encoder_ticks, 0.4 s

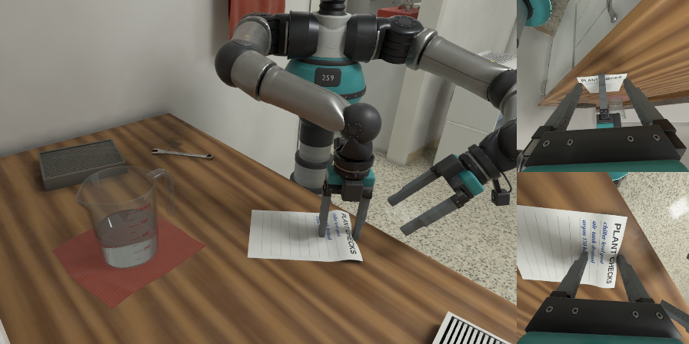R joints 91 12 -102 73 -86 79 -119, 463 4 912, 0 -1 -100, -1 100 -1, 56. L joints 71 50 -73 82 119 -69 -67, 467 112 965, 1 -71 -70, 100 1 0, 80. Torso joints 251. Camera 1064 -143 1390, -86 -2 -51, -4 100 3
3082,2180,884,2880,1071,2950,690,56,2854,2616,1213,2979,3399,1267,1281,80,251

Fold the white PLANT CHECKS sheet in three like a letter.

3076,2196,883,2886,1071,2944,685,52,2854,2613,1211,2977,3398,1267,1281,80,251
